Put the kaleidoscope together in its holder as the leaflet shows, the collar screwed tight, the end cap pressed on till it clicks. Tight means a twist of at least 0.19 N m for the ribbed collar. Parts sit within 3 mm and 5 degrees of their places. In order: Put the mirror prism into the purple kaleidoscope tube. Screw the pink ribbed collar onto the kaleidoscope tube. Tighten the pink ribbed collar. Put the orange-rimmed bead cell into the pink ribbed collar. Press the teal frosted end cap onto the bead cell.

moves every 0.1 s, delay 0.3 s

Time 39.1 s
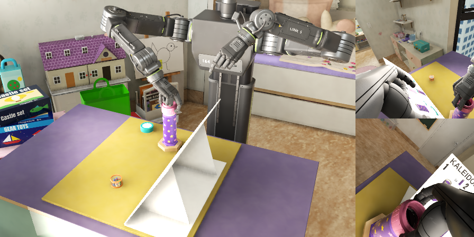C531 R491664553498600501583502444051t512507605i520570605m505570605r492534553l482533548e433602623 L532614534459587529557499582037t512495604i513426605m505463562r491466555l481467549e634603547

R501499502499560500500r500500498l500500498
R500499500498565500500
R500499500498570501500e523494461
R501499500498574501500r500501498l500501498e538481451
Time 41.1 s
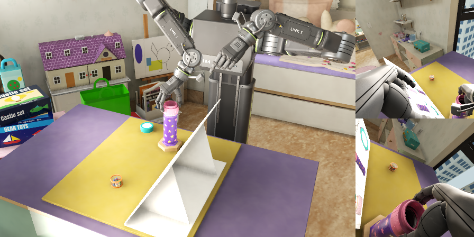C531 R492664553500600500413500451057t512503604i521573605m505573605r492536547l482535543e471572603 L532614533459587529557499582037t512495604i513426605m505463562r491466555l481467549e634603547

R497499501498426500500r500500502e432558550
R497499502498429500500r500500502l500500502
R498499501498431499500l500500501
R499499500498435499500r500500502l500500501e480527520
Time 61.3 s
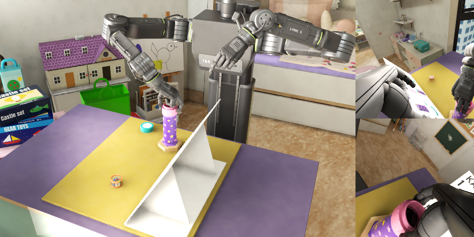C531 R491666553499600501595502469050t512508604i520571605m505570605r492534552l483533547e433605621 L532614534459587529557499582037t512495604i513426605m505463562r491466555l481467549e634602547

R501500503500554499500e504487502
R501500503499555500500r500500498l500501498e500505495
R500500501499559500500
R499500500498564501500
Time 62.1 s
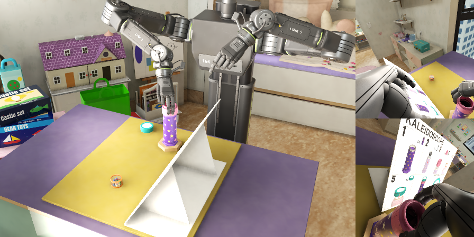C531 R491666554501600502506502400050t512508605i520571605m504570605r492533548l482534544e436595623 L531614533459587529557499582037t512495604i513426605m505463562r491466555l481467549e634603547

R500500502500532501500t504532493m501485497r500501499e532476475
R500500502500528501500e533475478
R500499502501526501500e533476481
R500500501501524501500e532479483
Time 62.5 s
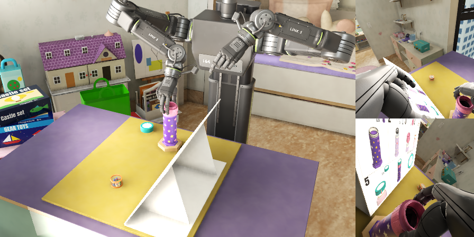C531 R492666554501600500452501412050t512508605i520571605m504570605r491534548l482535543e444591613 L532615533459587529557499582037t512495604i513426605m505463562r491466555l481467549e634603547

R500500501500518501500
R500499501500511501500
hold
hold
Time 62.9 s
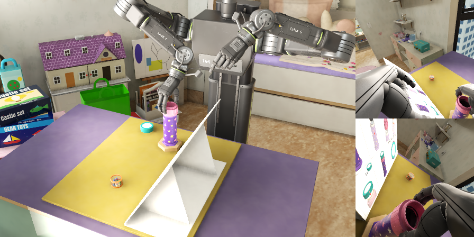C531 R492666554501600500429501430050t513508605i520571605m505570605r492535547l482535543e454583607 L532614533459587529557499582037t512495604i513426605m505463562r491466555l481467549e634602547

hold
hold
R500500501500507500500e511493496
R500500501500513500500e520488493
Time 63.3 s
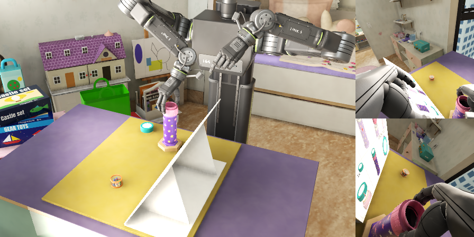C531 R492666554500600500422500437050t513508605i520571605m506570605r492535547l482535543e457581605 L532614533459587529557499582037t512495604i513426605m505463562r491466555l481467549e634603547

R500500502500519500500e528484490
R501500502500520500500e529485490
R501500502500516500500t506532493m499485497r500501500
hold
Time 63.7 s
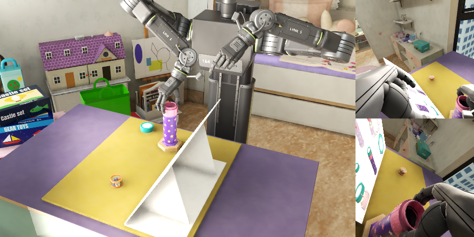C531 R491666554500600500418500443050t512508605i520571605m506570605r492535547l482535543e460579604 L532614533459587529557499582037t512495604i513426605m505463562r491466555l481467549e634603547

hold
hold
hold
hold
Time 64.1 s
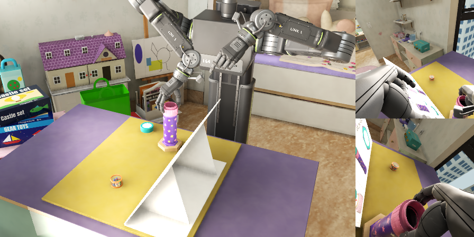C531 R492666554500600500410500457050t512508604i521571605m505570605r492536547l482535543e467575602 L532615533459587529557499582037t512495604i513426605m505463562r491466555l481467549e634602547

R500500501500504500500
R500500501500507500500
R500500501500509500500t508532493i497482498
R500500501500509500500
R500500501500507500500
hold
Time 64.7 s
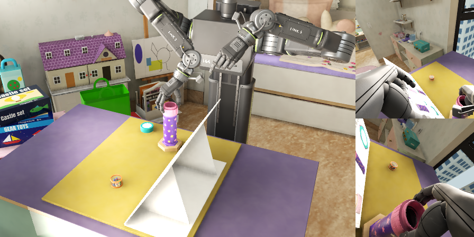C531 R492666554500600500409500459050t512508604i521571605m505570605r492536547l482535543e467576602 L532614533459587529557499582037t512495604i513426605m505463562r491466555l481467549e634602547

hold
hold
Rt506524496i498486499m500488498
Rt502508500i499495500m500496500
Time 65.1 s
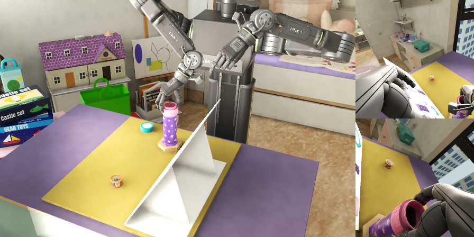C531 R492666554500600500406500466050t512508605i520571605m505570605r492536547l482535543e468576600 L532614533459587529557499582037t512495604i513426605m505463562r491466555l481467549e634602547

Rt500499500i500501500m500501500
Rt500499500i500501500m500501500
R500500502t501499500i500502500m500502500
Rt501498500i500502500m500502500
Rt501494500i500505500m500505500r500499501l500499501
Rt500490500i500510500m500510500r500498503
Ri500509500m500510500r500499505l500498504
Rm500505500l500499503
R500498501t500499500i499500500r500500502
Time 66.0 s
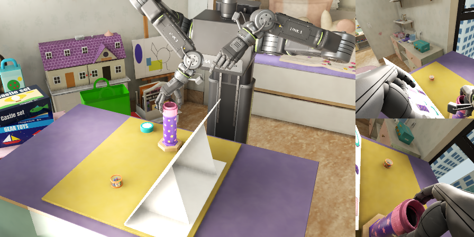C531 R492666554500600500406500467059t512504605i520575605m505574605r492536547l482535543e469576600 L532614533459587529557499582037t512495604i513426605m505463562r491466555l481467549e634602547

R500488501r500500502l500500501
R500478501i500499500r500499503l501500504e501488511
R499469500e505480516
R498467498499500499500t501499500i500502500m500502500r500500502l501499502e508477519
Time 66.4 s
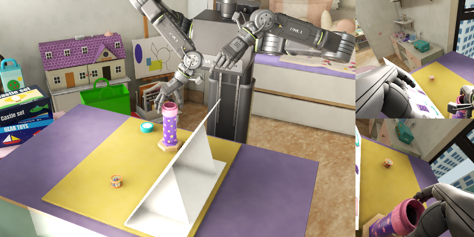C531 R492666554500600500405500467076t512495604i520584605m505583606r492534552l482533546e469576600 L532614533459587529557499582037t512495604i513426605m505463562r491466555l481467549e634602547

R491473491497499496500r500500501l500500501e498485518
R482483481495498492500t500497500i500503500m500503500e484497515
R469495469492497488500m500503500e468511513
R459505460490496484500t500498500i500502500m500503500e453528511
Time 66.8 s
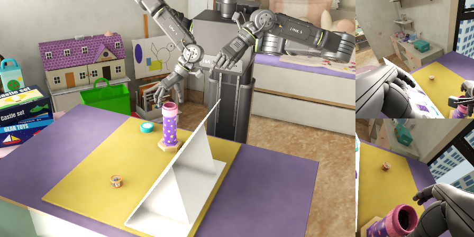C531 R492658554500600500405500467076t512495605i520583605m505583606r492534555l482533550e469571605 L532614533459587529557499582037t512495604i513426605m505463562r491466555l481467549e634602547

R452515454487495483500t500498499i500502499m500503499e442548509
R450522452486494483500t500498499i500502499e439563507
R449529453484495486500t500498500i500503499m500502500e445571505
R448535454484496489500e458566503
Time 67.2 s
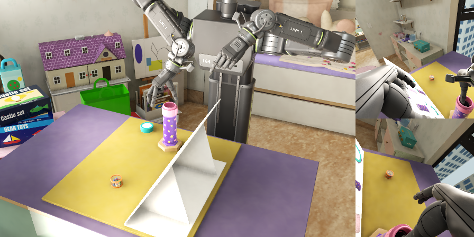C531 R483655543514599492407510464081t512492604i520586605m505587606r492534555l482533550e457576610 L532615533459587529557499582037t512495604i513426605m505463562r491466555l481467549e634603547

R449539456483497492500e473556499
R451541458482498495500e483550496
R453543459481499498500e488552494
R455545461481501500500e492554493
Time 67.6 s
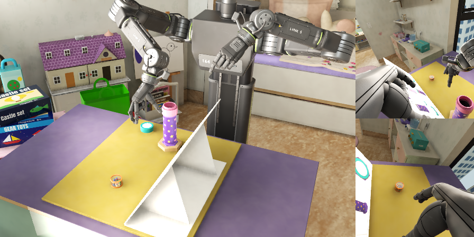C531 R469664527530593479412519456081t513490603i520588605m505589605r492534555l482533550e443596610 L531614533459587529557499582037t512495604i513426605m505463562r491466555l481467549e634602547

R456546465481502502500e497553490
R459545469481503503500
R466538475483503504500
R475529482486503504500
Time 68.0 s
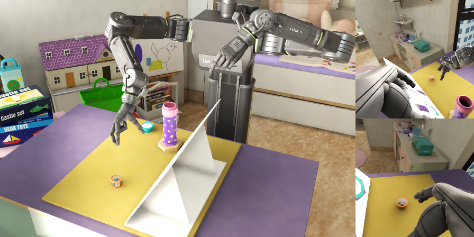C531 R454677513534587463413513452081t512490603i520588605m505589605r492534555l482533550e440611608 L532614533459587529557499582037t512495604i513426605m505463562r491466555l481467549e634602547

R486518489491503503500
hold
hold
R500501500
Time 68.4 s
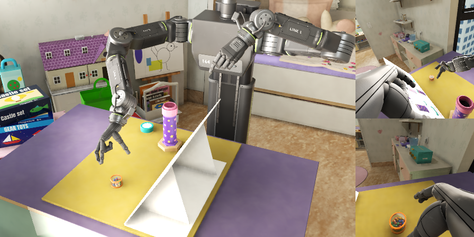C531 R443689504530580448412502453081t512490603i520588605m505589605r492534555l482533550e441623606 L531614533459587529557499582037t512495604i513426605m505463562r491466555l481467549e634603547

R500500501
R500500501499500500500
hold
hold
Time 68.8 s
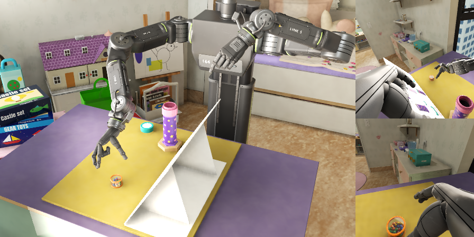C531 R442690503528579446411500454081t512490603i520588605m505589605r492534555l482533550e441625606 L532614533459587529557499582037t512495604i513426605m505463562r491466555l481467549e634603547

hold
Rm500499500
Ri498501500m499485499
Ri495501499m498463489
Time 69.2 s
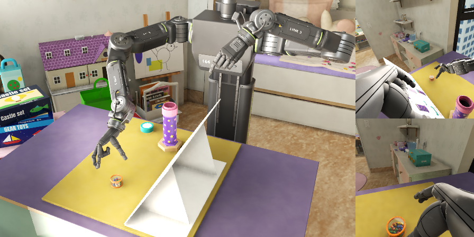C531 R442690503528579445411500454081t512490603i520588605m505589605r492534555l482533550e441625606 L532614533459587529557499582037t512495604i513426605m505463562r491466555l481467549e634603547

Ri494501499m499452469
Ri495500499m501465462
Rm501484472
Ri499500500
Rm500498494
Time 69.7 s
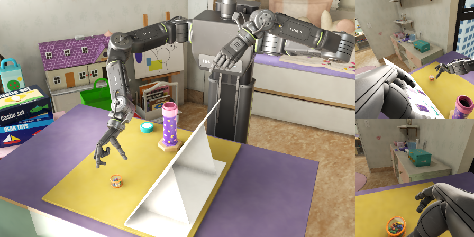C531 R442690503528579445411500454069t512490603i515589604m504553594r492534555l482533550e441625606 L532614533459587529557499582037t512495604i513426605m505463562r491466555l481467549e634603547

Rm500499496
hold
hold
hold
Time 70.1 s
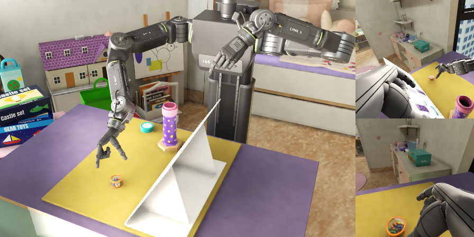C531 R442690503528579445411500454061t512489603i513589603m505537565r492534555l482533550e441625606 L532614533459587529557499582037t512495604i513426605m505463562r491466555l481467549e634603547

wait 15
R503508496t500506501i500494501
R506517491t500508502i500491502l500500499
R508524487t500512503i500487503m500500498r500500498l500500498
R509525485t500505500i500494500m500501500r500500501l501500500e521518478
R508524485i500496500r500500501l500500501e522518480
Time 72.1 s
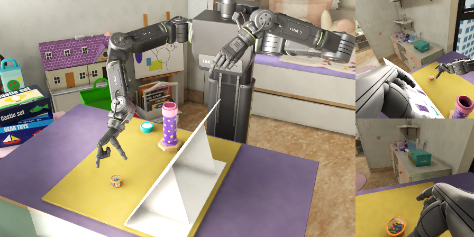C531 R442691502528579445411500454059t513491604i513588604m505536563r492534555l482533550e441625605 L532614533459587529557499582037t512495605i513426605m505463562r491466555l481467549e634603547

R507521487m500500501r500500501l500500501
R505513492t500502500i500499500
Rt500502500i500498500
Rt500507501i500493500m500500498r500500498l500500498
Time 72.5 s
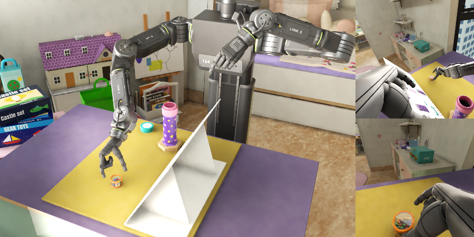C531 R445699497529579445411500454045t513500605i513577606m505537562r492534556l482533550e448632599 L532614533459587529557499582037t512495604i513426605m505463562r491466555l481467549e634602547

Rt500503500i500497500m501500500r500501500l501500500
Rt500503500i500496500r500500501
Ri500496500m500500501r500500501l500500501
Rt500502500
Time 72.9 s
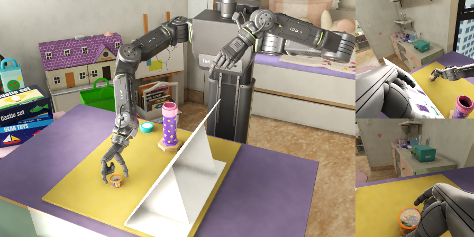C531 R446702495528579445411500454041t513502605i513574606m505536562r492534555l482533550e450634597 L532614533459587529557499582037t512495604i513426605m505463562r491466555l481467549e634602547

Ri500496500
Rt500502500i500495500
Rt500502500
Rt500502500i500495500
Rt500503500i500494500
Rt500503500i500494500
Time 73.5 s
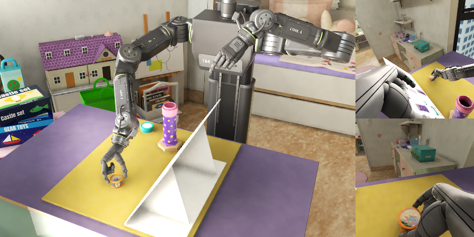C531 R446702495528579445411500454032t513507605i513565606m505537562r492534556l482533550e450634597 L532614533459587529557499582037t512495604i513426605m505463562r491466555l481467549e634602547

Rt500503500i500494500
Rt500500499i500498499
Rt500505499i500494498m500500499r500500499l500500499
Rt501510499i501490497m500500497r500500497l501500498
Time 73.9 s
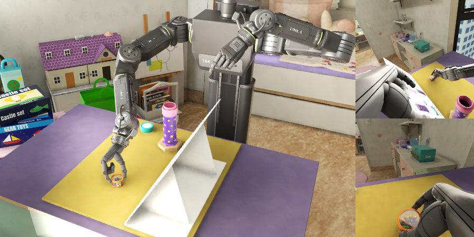C531 R446702495528579445411500454027t513509605i513560606m505537562r492534556l482533550e450634597 L532614533459587529557499582037t512495604i513426605m505463562r491466555l481467549e634602547

Rt501512499i501490498
Rt500512499i501490498m500500497l501500498
Rm500500497r500500498l500500498
Ri501489498r500500498
Rt501511499m500500497r500500498l500500498
hold
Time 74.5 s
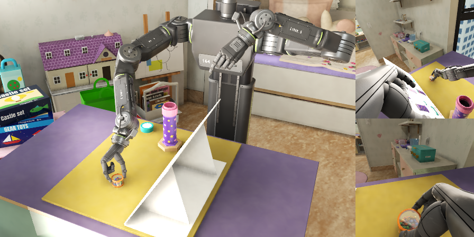C531 R446702495528579445411500454025t512510604i513558605m505537559r492534552l483533548e450634597 L532614533459587529557499582037t512495604i513426605m505463562r491466555l481467549e634602547

Rm500500497r500500498l500501498
R500494501
R500485500
R500474501500499500500m500501498r500501498l500501498
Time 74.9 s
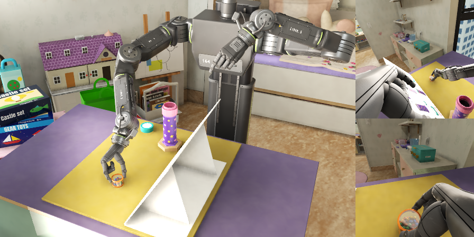C531 R446702495528579445411500454025t512510604i513558606m505537556r492533551l482533546e450634597 L532614533459587529557499582037t512495604i513426605m505463562r491466555l481467549e634602547

R502466503500497500500
R505457508500493500500e486469510
R509449513500488500500e482461517 Le499500500
R514442519500482500500r499501499e480455522
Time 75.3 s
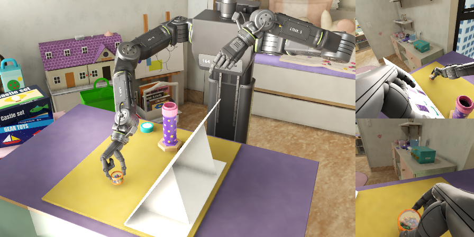C531 R446696495529579445411500454025t512510604i513558606m505537553r492534548l482535543e448630598 L532614533459587529557499582037t512495604i513426605m505463562r491466555l481467549e634602547

R518439524500478500500
R522440530500475500500e479459534
R524444536500474500500e480464537
R527450542500473499500e479475541
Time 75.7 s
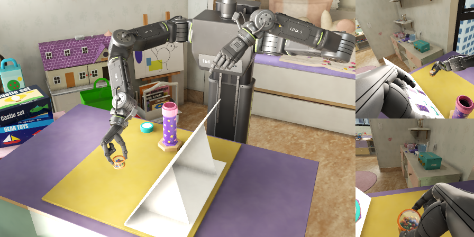C531 R449682499535579449418500443025t512510604i513558606m505538552r492535547l482535543e443621603 L532614533459587529557499582037t512495604i513426605m505463562r491466555l481467549e634602547

R530456548500473499500e480480544
R533463554500473499500
R535468558500474500500
R537474559500474500500
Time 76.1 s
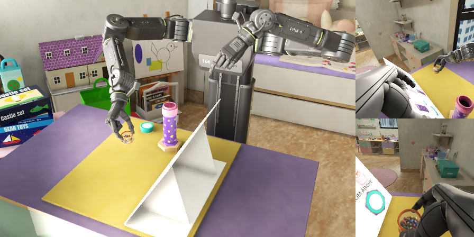C531 R456665510547579460436499423025t512510604i512558606m505538552r491535547l482535543e436609614 L532614533459587529557499582037t512495604i513426605m505463562r491466555l481467549e634602547

R538480560501474500500
R537485559501474499500
R536487557501475499500
R532490550501478499500e493509530
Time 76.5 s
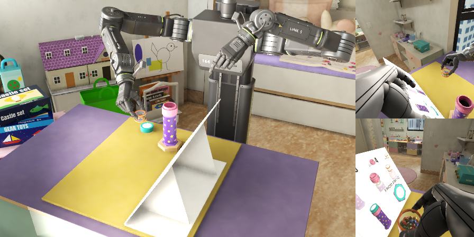C531 R468654530556579476462499407025t512510604i512558606m505538552r491535547l482535543e429605633 L532614534459587529557499582037t512495604i513426605m505463562r491466555l481467549e634602547

R527493540501482499500e496507520
R520496527500487499500e498504512
R512498515
R506499507500496500500
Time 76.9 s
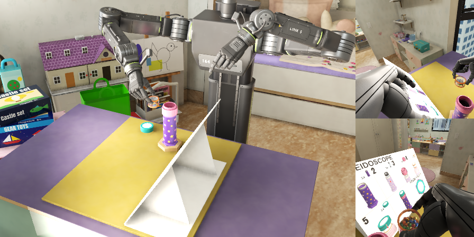C531 R478651547561579490485499401025t513510604i512558606m505538552r491535547l482535543e426608643 L531614534459587529557499582037t512495604i513426605m505463562r491466555l481467549e634602547

R502500503
R501500502501499500500
hold
hold
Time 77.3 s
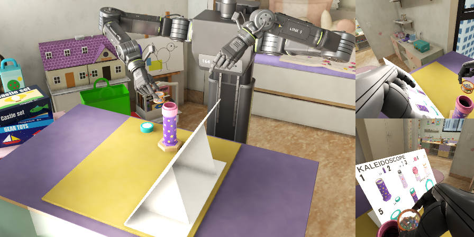C531 R481650551561579494491499400025t513510604i512558606m505538552r491535547l482535543e426609645 L531614533459587529557499582037t512495604i513426605m505463562r491466555l481467549e634602547

hold
hold
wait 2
R501499500
hold
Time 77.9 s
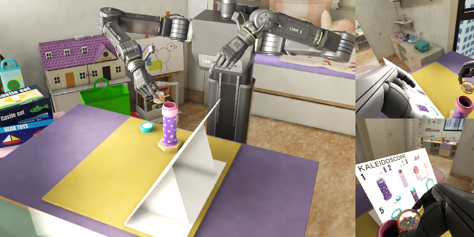C531 R481650551562579495492500400025t513510604i512558606m505538552r491535547l482535543e426609645 L531614533459587529557499582037t512495604i513426605m505463562r491466555l481467549e634602547

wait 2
R508501502
R514504503
R521505503
R524506503
R524505502
R520504502
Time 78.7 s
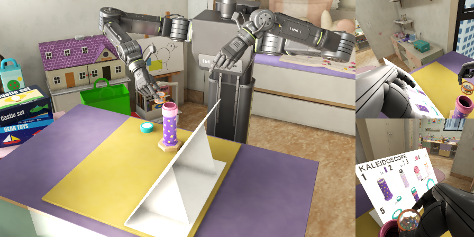C531 R483651551561579495492500400025t513510604i512558606m505538552r491535547l482535543e426608644 L531614533459587529557499582037t512495605i513426605m505463562r491466555l481467549e634602547

R514503502
R508503502t500511499i502489497r500501500
R503504501
R501506501
